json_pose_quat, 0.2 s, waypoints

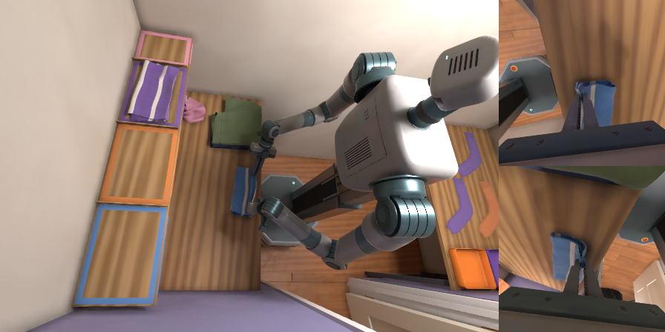R 352 -57 45, 15 61 -78, -98 0 -19, 10. L 367 132 47, 15 -14 -98, 99 0 15, 7. Base. Camera 577 339 1202, -16 -35 -92, -98 -1 17
{"right": {"position": [0.352, -0.057, 0.045], "rotation": [0.293, -0.689, 0.643, 0.163], "gripper": 0.010}, "left": {"position": [0.367, 0.132, 0.047], "rotation": [0.100, 0.706, 0.701, 0.004], "gripper": 0.007}, "base": [0.000, 0.000, 0.000]}

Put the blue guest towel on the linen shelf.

{"right": {"position": [0.370, -0.059, 0.080], "rotation": [0.320, -0.699, 0.626, 0.133], "gripper": 0.006}, "left": {"position": [0.380, 0.131, 0.084], "rotation": [0.144, 0.703, 0.694, 0.049], "gripper": 0.004}}
